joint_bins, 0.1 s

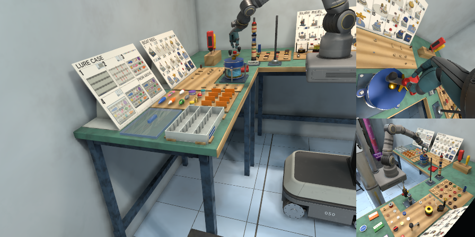R joints -35 22 -26 101 -32 43 79, 533 26 976, -1 0 -100, 69 -72 -1, 9, tips 13 23 103, 14 51 104, 5 37 62. Torso joints 542. Base. Camera 232 1420 1223, 41 -81 -42, -91 -40 -11

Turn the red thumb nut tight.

128 128 128 129 127 127 129 28 127 120 131 127 137 130 128 128 129 128 128 128 128
